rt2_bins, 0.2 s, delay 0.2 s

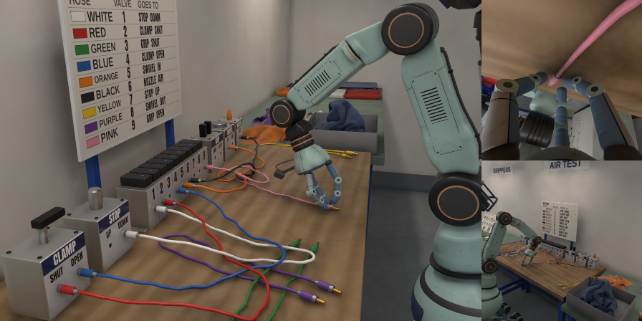R 264 -56 21, -48 14 -87, -33 -94 3, 21, tips 0 -34 146, 10 6 147, -9 5 146. Base. Camera 181 1003 461, 28 -91 -30, -96 -29 -1

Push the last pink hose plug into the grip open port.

0 128 128 128 128 128 128 212 128 128 128 132 129 129 128 128 128 128 128 128
